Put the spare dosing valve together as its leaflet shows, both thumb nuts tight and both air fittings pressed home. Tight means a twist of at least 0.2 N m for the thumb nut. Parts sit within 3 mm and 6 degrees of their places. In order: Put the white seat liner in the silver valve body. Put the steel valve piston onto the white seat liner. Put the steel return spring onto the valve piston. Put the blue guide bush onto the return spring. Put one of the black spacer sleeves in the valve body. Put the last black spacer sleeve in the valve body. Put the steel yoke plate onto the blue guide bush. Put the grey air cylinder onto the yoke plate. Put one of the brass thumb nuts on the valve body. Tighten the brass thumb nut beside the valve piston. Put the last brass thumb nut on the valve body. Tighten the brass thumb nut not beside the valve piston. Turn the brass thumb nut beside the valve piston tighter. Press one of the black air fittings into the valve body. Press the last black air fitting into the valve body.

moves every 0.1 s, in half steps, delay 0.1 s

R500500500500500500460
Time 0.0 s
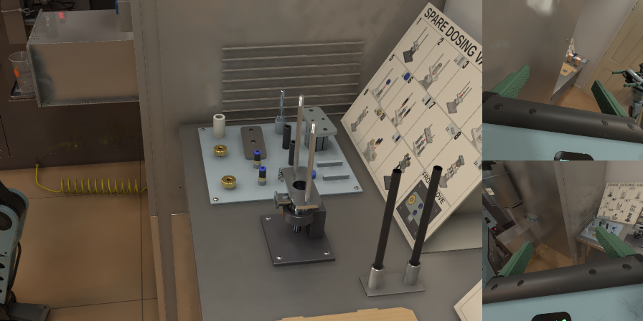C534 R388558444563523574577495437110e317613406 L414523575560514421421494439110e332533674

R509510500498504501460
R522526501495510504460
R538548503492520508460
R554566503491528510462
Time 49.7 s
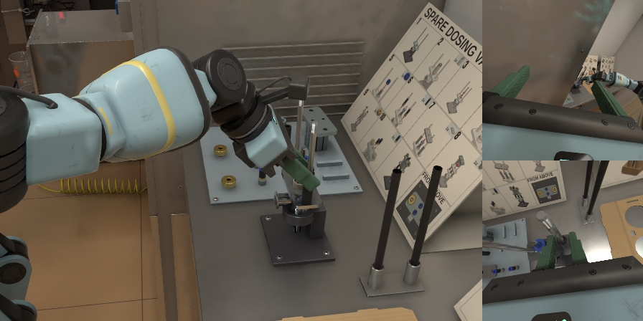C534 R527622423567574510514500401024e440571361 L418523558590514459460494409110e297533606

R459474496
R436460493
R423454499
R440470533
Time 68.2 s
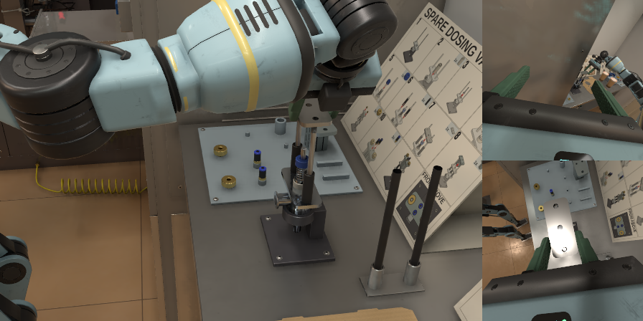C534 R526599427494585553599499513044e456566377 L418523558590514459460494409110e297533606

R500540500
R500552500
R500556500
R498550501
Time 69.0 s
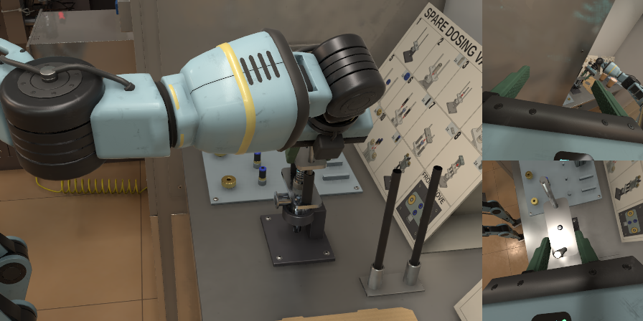C534 R526617427494584553599499513044e455572377 L418523558590514459460494409110e297533606

R500516500
hold
hold
R500500500500502500540
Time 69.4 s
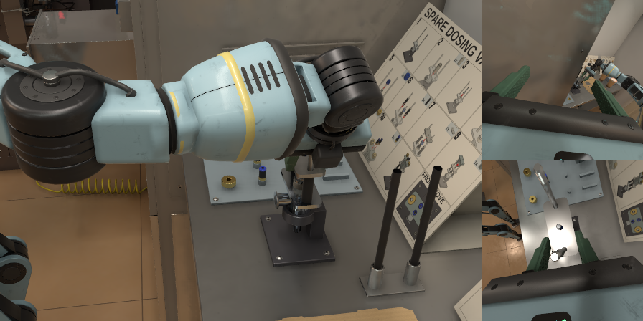C534 R526619427494584553599499514044e455573377 L418523558590514459460494409110e297533606

R500500500500502500540
R499500498500500500540
R500500500500500500540
R500500500500500500529
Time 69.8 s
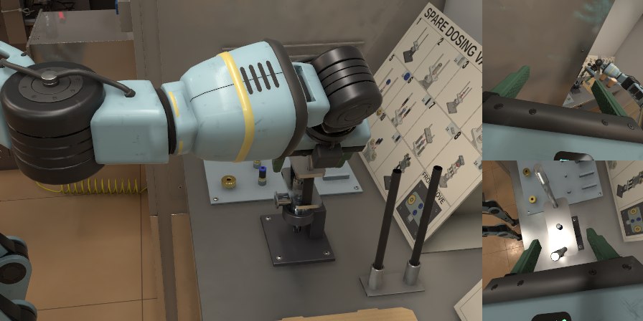C534 R526619427494584553599499513095e455573376 L418523558590514459460494409110e297533606

hold
hold
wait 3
R500478500500508500500
R503454501503516501500
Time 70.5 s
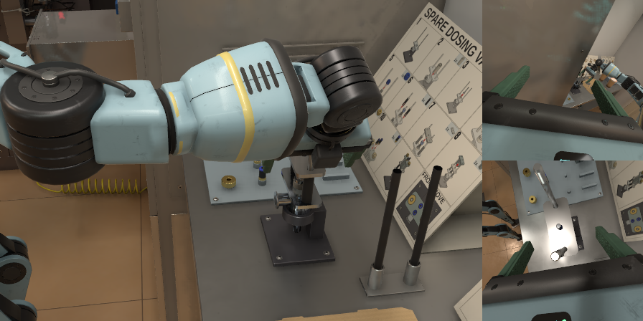C534 R526619427494585553599499512110e454572376 L418523558590514459460494409110e297533606

R504426500504526500500
R503410503504532500500
R506412515504536500500
R511432530504538500500
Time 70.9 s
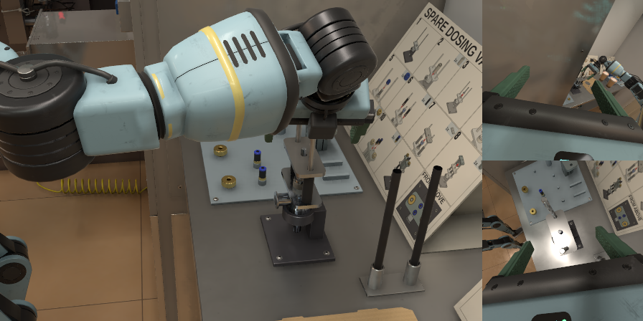C534 R526602428506583556600499491110e451567371 L418523558590514459460494409110e297533606

R516468556504538498500
R517498580506538498500e508494508
R518520592506536498500
R521528598506538498500
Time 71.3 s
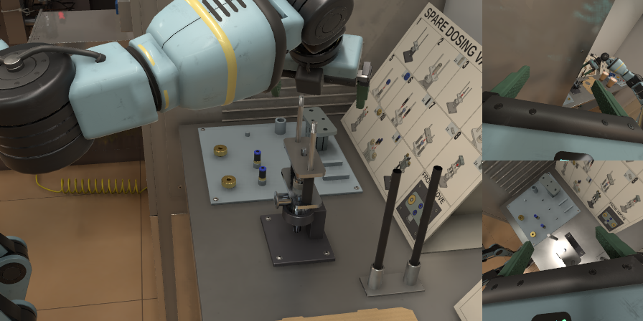C534 R530597441522581555593499464110e453566373 L418523558590514459460494409110e298533606

R520532600506538498500
R520530600505538496500
R521530598503538497500
R521530598503538497500
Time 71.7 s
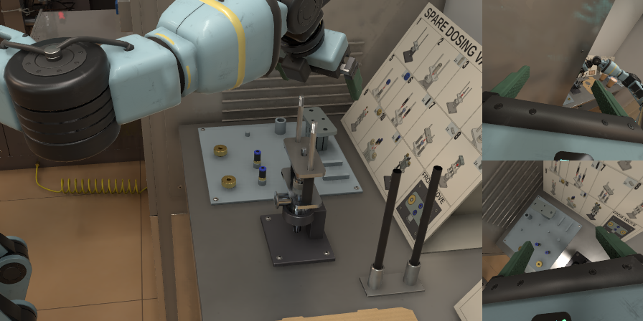C534 R534603463538578549580499439110e460568383 L418523558590514459460494409110e298533606

R519530599505540496500
R519530599505540496500
R520530596502540495500
R518536592502538495500
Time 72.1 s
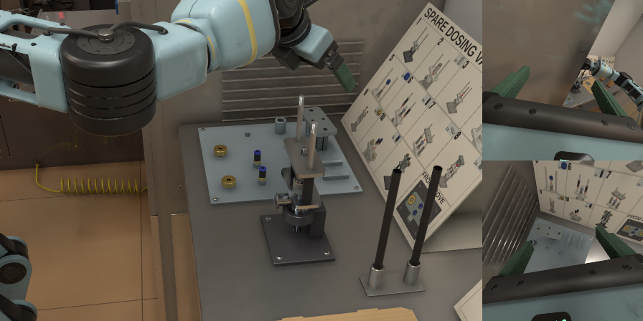C534 R538610484553576538559500419110e468571402 L418523558590514459460494409110e297533606

R516552582502538495500e520520600
R514574563500536496500
R511588535500530496500
R504598509500524496500
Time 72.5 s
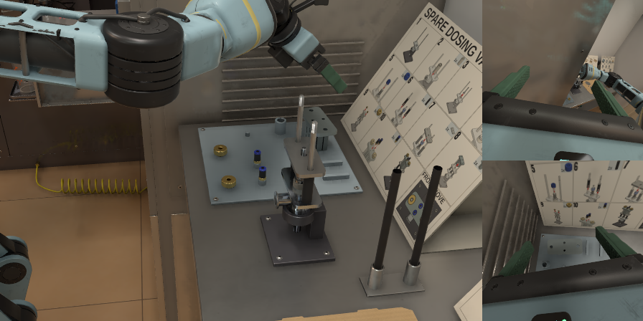C534 R541622501564573524536499407110e470577421 L418523558590514459460494409110e297533606

R502582495501518497500
R500556496501510497500
R501528497499504498500
hold
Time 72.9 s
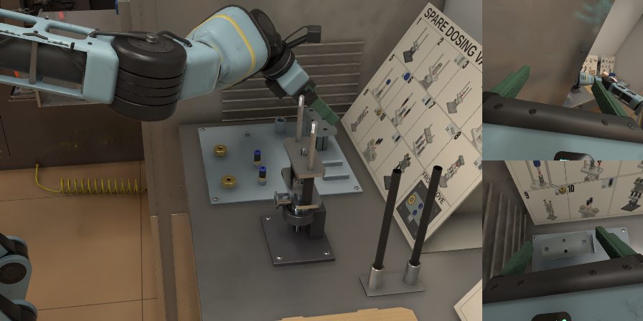C534 R542638501567572517525499403110e469584425 L418523558590514459460494409110e297533606

hold
hold
R498514501502500499500
R496528502504500498500
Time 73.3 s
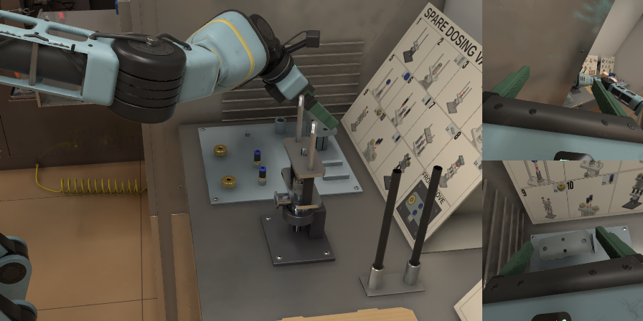C534 R542639501568572517525499403110e469585425 L418523558590514459460494409110e297533606

R496534502
R501528502
R501518502
hold
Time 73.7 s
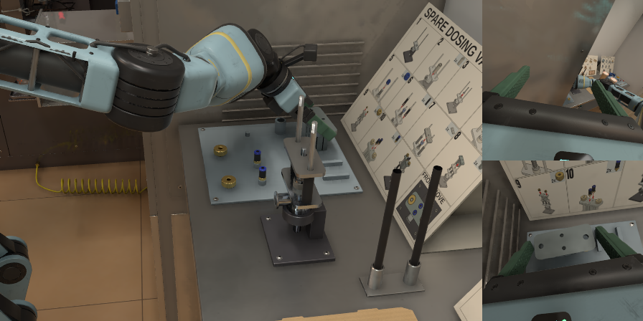C534 R542645501568571518525500403110e468588426 L418523558590514459460494409110e298533606

hold
R499500498500500500460
R499500498500500500460
R500500500500500500460
R500500500500500500490
